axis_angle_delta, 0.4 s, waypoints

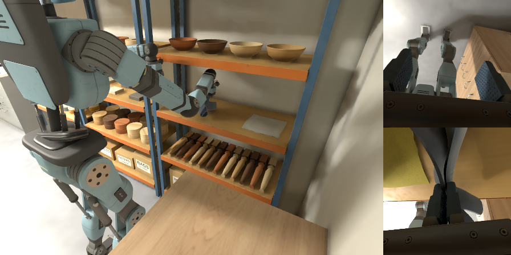R 738 -294 1059, -1 13 -99, 1 -99 -13, 5. L 507 -66 1214, 0 0 -100, 0 -100 0, 94. Camera -386 -870 1578, 74 45 -50, 52 -85 0

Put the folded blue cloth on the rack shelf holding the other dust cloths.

right position: 2.6 0.8 -2.6; rotation: 0.36 -0.75 -0.56 0.7; gripper: 0.0
left position: 0.0 0.0 0.0
